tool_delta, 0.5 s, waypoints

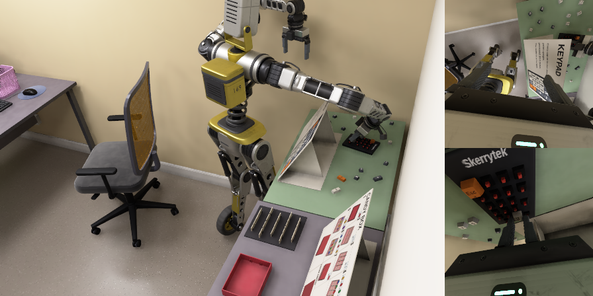R 479 1156 1479, -42 84 35, -64 0 -77, 19. L 236 775 1642, 0 100 0, 67 0 -75, 110. Base. Camera 1197, -8 61 79, 99 12 0

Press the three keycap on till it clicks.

R494500490500500500500 L500500500 B500500500
